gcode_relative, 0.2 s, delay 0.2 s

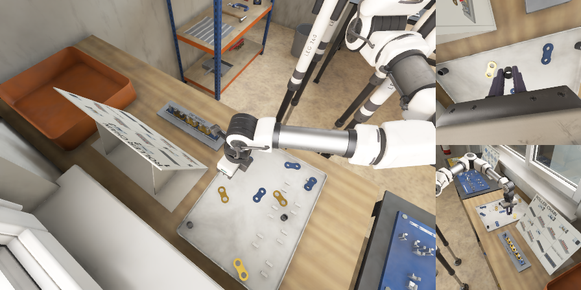R 691 -139 881, 0 -6 -100, -100 -1 0, 18. Base. Camera 928 -23 1473, -42 -30 -86, -58 81 0

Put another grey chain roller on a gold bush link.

G91 G1 X-20.8 Y-44.1 Z0.1 A-0.9 B-0.1 C0.0 S0.0
